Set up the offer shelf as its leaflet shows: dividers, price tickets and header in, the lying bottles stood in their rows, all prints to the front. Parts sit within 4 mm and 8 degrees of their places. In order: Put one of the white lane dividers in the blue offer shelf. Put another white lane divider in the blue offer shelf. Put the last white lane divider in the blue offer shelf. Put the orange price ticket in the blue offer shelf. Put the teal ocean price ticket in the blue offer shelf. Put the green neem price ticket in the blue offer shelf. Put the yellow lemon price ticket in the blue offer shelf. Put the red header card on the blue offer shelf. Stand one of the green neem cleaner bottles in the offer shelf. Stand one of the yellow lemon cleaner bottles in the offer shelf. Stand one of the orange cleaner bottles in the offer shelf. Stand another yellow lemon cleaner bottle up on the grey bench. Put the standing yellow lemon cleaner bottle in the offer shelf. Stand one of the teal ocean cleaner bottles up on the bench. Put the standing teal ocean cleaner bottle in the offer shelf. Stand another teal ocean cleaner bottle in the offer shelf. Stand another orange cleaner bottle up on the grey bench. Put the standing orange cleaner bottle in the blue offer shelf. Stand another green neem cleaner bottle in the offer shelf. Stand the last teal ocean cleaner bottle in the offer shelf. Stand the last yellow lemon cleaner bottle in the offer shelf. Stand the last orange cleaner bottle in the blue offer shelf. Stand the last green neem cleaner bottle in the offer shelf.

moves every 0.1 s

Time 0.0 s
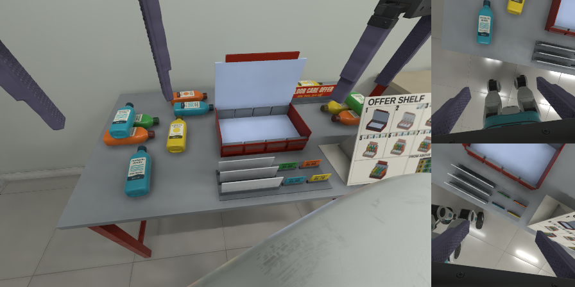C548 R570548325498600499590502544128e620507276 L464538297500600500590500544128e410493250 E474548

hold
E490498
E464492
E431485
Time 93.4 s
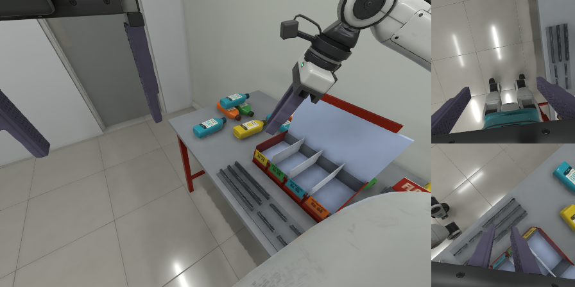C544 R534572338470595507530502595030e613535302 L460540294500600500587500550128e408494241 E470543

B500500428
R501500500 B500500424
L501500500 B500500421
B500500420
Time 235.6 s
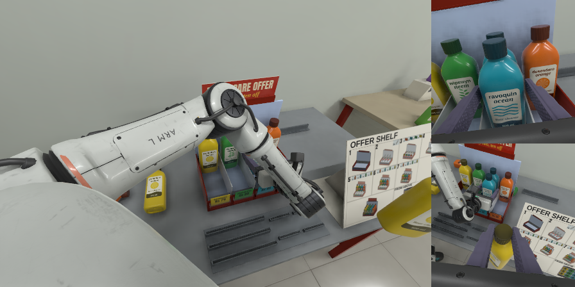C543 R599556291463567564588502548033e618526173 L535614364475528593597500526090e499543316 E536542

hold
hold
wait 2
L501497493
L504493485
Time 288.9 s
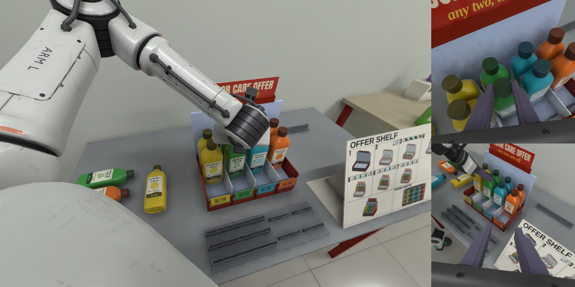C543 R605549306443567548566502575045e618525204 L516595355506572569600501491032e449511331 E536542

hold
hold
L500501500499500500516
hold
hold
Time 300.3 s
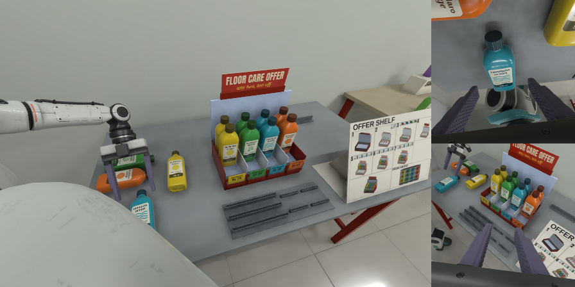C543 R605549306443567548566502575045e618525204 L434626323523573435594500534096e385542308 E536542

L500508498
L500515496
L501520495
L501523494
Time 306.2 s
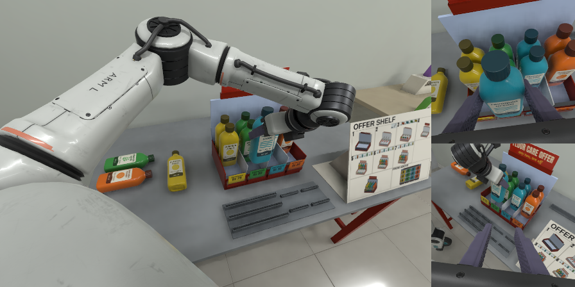C543 R605549306444567548566502575045e618525204 L538590360480574565596502527070e477522328 E536542

L539500519508501501500
L535501518505501501500
L528502516504501501500e526509484
L520502514
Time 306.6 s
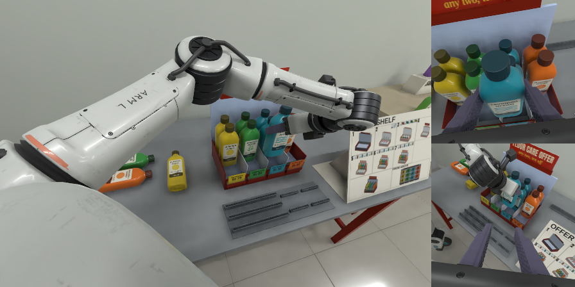C543 R605549306444567548566502575045e618525204 L553591367480569570596501527070e492527321 E536542

L512502510
L506501507
L502500504
hold
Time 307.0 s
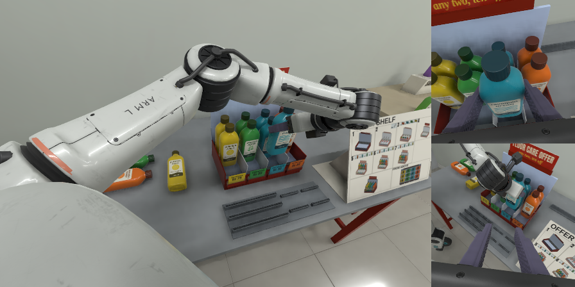C543 R605549306443567548566502575045e618525204 L555592370480569570596501526070e495529318 E536542

hold
hold
L499502501501500500500
L498507502
L498517502
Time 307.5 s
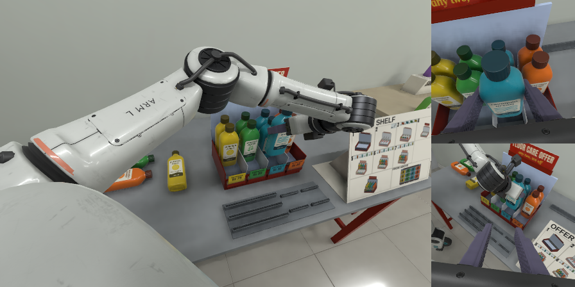C543 R605549306443567548566502575045e618525205 L555595371480568571596501526070e495530319 E536542

L499525502
L500529501
L500528501e503514498
L499523500
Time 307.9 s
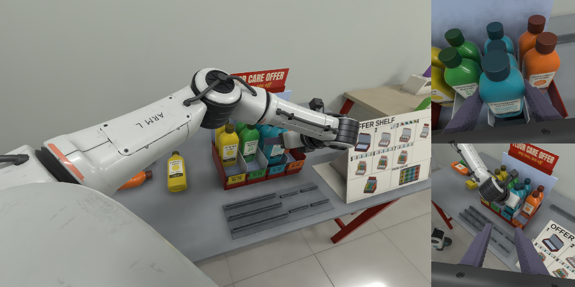C543 R605550306443567548566502575045e618526204 L554609371480568571596501526070e496539318 E536542

L499518500
L500513498
L501506499
L500501499
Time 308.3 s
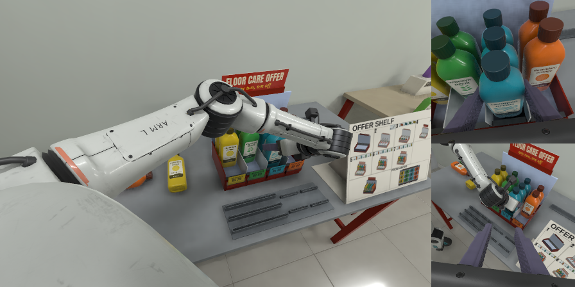C543 R605550306443567548566502575045e618525204 L554615371480568570596501526070e497543318 E536542

hold
hold
hold
L501499500
hold
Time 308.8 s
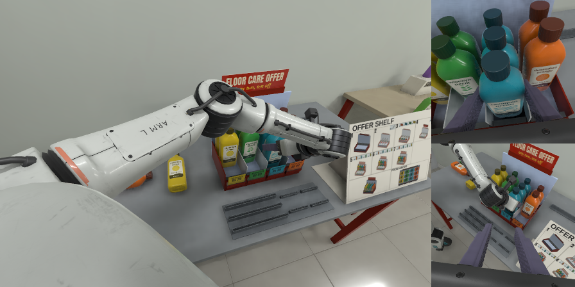C543 R605550306443567548566502575045e618525204 L554615371480568570596501526070e497543318 E536542

L500501499
L500502499
hold
hold
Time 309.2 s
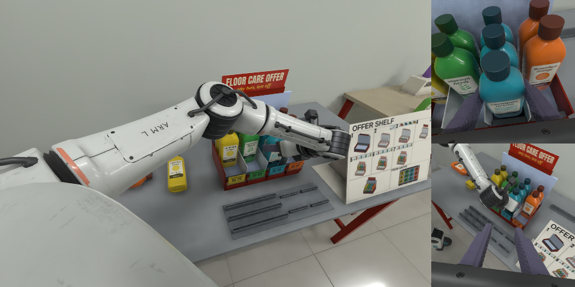C543 R605550306443567548566502575045e618525204 L555616371480568570596501526070e497544318 E536542

hold
L500500500500501499520
hold
L500500499500500500500
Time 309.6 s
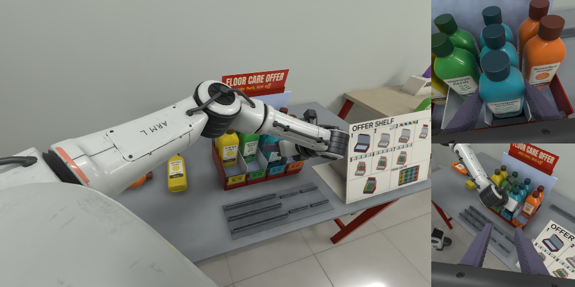C543 R605550306443567548566502575045e618525204 L555616372481568571597500526078e497544318 E536542

L500500499
hold
hold
hold
hold
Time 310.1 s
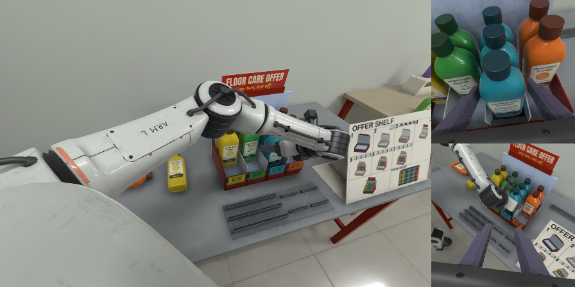C543 R605550306443567548566502575045e618525204 L555616371481568571597500526090e497544318 E536542

L501498496
L502494490
L506489480
L508484472
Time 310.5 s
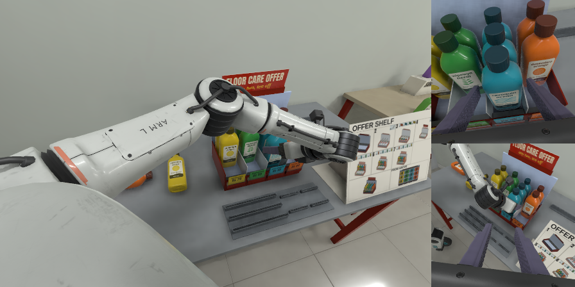C543 R605550306443567548566502575045e618525204 L556612365481568571597500526090e497542318 E536542

L509480464
L505479462498501500500
L487486468494504500500e483479513
L467493478489507499506
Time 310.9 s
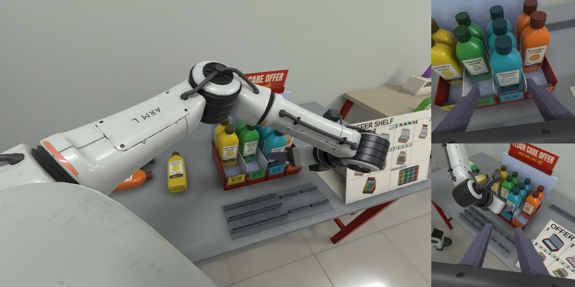C543 R605551306443567548566502575045e618526204 L554606351485572568598501521090e496536319 E536542

L456498484487508499500
L453500486486509499500
L453501487486509500500e441490525
L453501487486509500500
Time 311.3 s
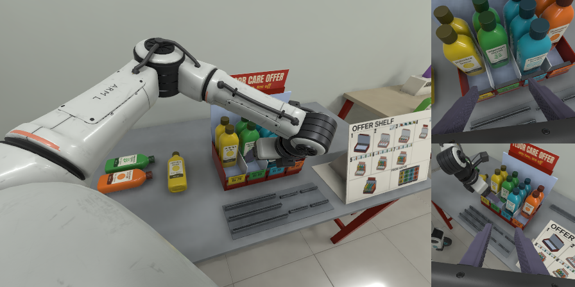C543 R605550306443567548566502575045e618525204 L534605344495584554600502506096e472529332 E536542

L453501486485509499500
L453502487485508499500
L452504490485507500500e435501504
L452505494484506500500
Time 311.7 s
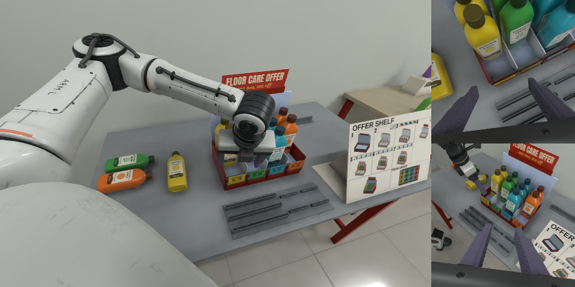C543 R605550306443567548566502575045e618525204 L514605339502594534600500493096e444529336 E536542

L452508501483503499500
L454511508483500499500
L457514516484498500500
L460516521484496500500e465509488
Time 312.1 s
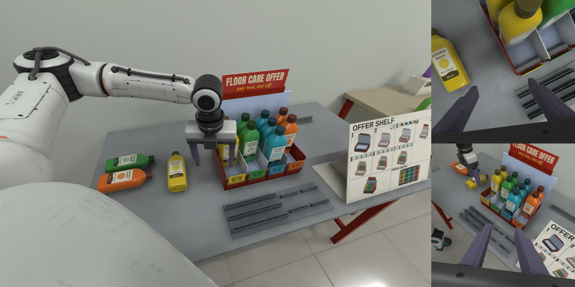C543 R605550306443567548566502575045e618525204 L495610343504599510600497494096e419534332 E536542

L463518524485494500500
L464519524485493500500
L465518525485493500500
L466516526485494500500
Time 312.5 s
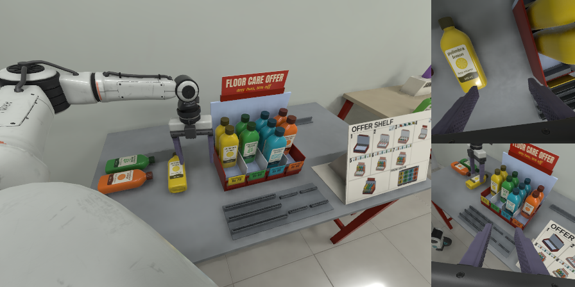C543 R605551306444567548566502575045e618526204 L479619354505599487600496505096e410539328 E536542

L465517525486494500500
L465517524486494500500
L466516525486494501500
L468515525486494501500
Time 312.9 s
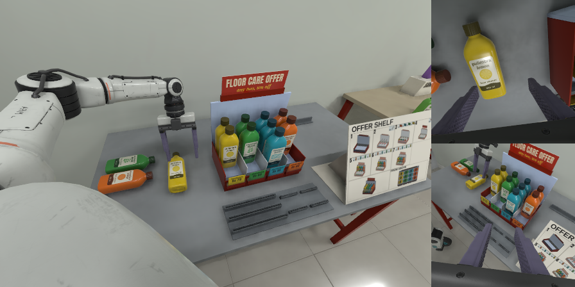C543 R605551306444567548566502575045e618526204 L464627365507594466599498514096e413543330 E536542

L472513522488494501500
L477510519491495500500
L484506513495497500500
L490504508497499501500
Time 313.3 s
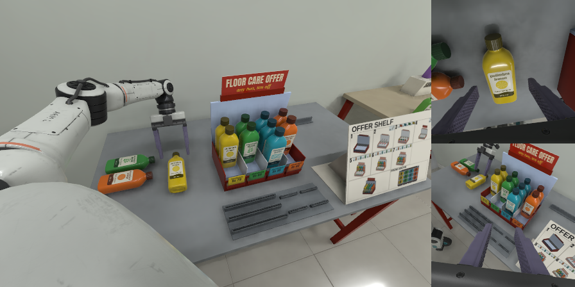C543 R605551306444567548566502575045e618526204 L455630372510588454598499521096e424549334 E536542

L495502504
L498501502
hold
hold
Re499504502 L500503499e495504499
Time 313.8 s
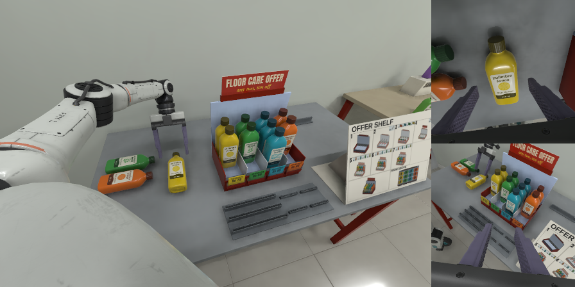C543 R605551306443567548566502575045e618526204 L455631372509588454598500520096e427550334 E536542

L500507498
L500513497500499500500
L501517495
L501521494
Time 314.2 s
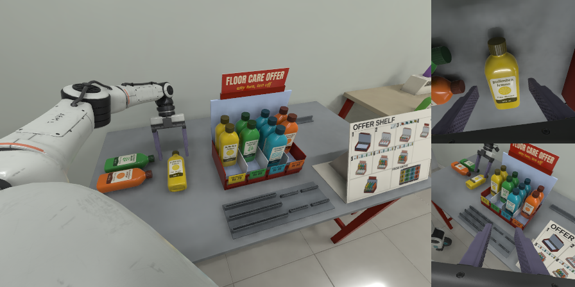C543 R605549306443567548566502575045e618525205 L455634371510588454598500521096e426551334 E536542

L502521494
L502521494
L502520494
L502517494
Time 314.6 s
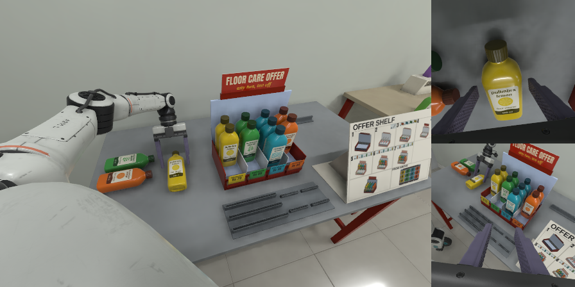C543 R605549306443567548566502575045e618525205 L455643368510588454598500521096e426555333 E536542

L501513495
L500508497
L500505498
hold
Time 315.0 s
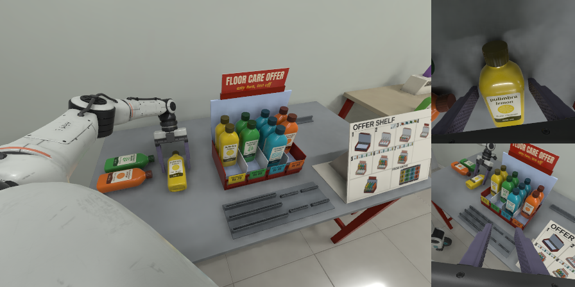C543 R605549306443567548566502575045e618525204 L456647366510588454598500521096e426557333 E536542

L500501500
hold
L500500500
L500500500500500500460
L500500500500500500460
L500500500500500500460
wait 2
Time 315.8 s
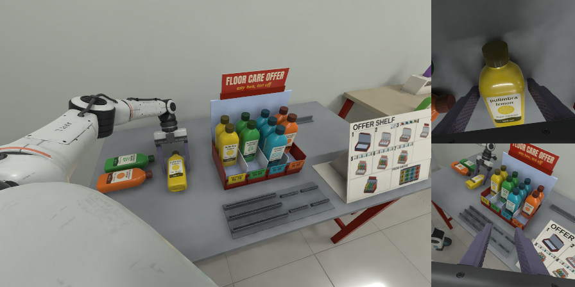C543 R605549306443567548566502575045e618525204 L456648366510588454598500521082e426557333 E536542

L500500500500500500460
L500500500500500500490
L500500500500500500490
L500500500500500500490
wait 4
L500496500
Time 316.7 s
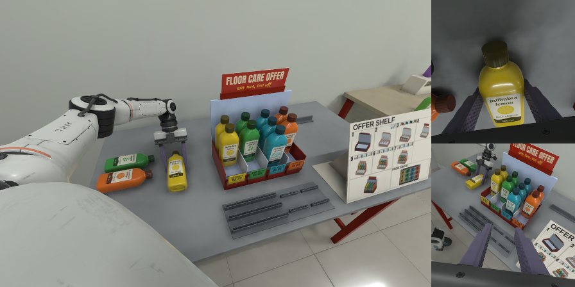C543 R605549306443567548566502575045e618525204 L456647366510588454598500521070e426557333 E536542

L500490500
L500480500500500500500
L501472498
L507463494e486480499
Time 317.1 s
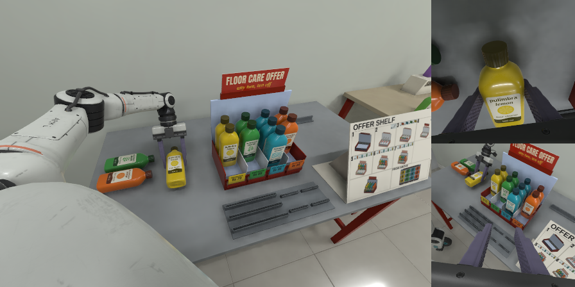C543 R605549306443567548566502575045e618525204 L456639366509589455598501521070e422553332 E536542

L515459489
L522460484
L525463481499499500500
L525467482502496500500
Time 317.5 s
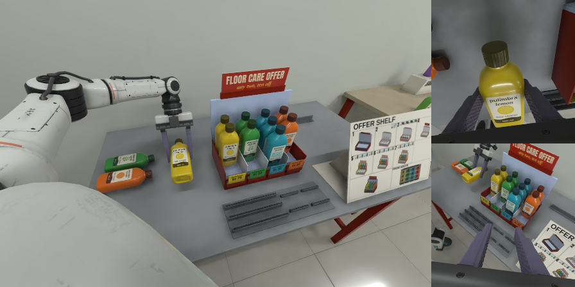C543 R605548306443567548566502575045e618524205 L465622359509589456597501523070e415545331 E536542

L523471484504493501500
L519476486506490501500
L515480490508489502500
L511483492509488503500e487490493
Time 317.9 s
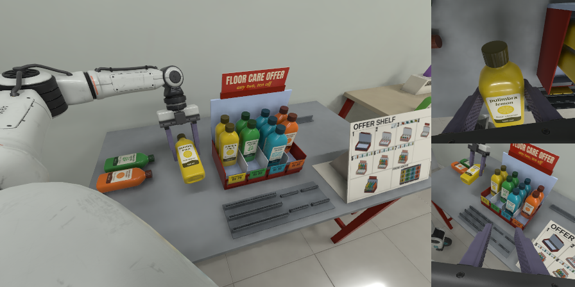C543 R605549306443567548566502575045e618525205 L473613354512594469593500537070e408541327 E536542

L510485493509488504500
L510486494510489505500
L510487494510490505500
L509486494509491506500
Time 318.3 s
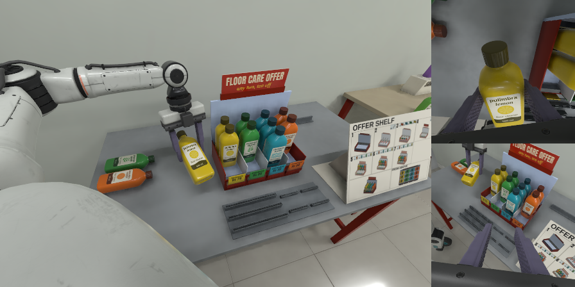C543 R605550306443567548566502575045e618525204 L477609351508599487585500552070e405538325 E536542

L508486494509492507500
L509487494511494508500
L510487494512495508500
L511487495512497508500
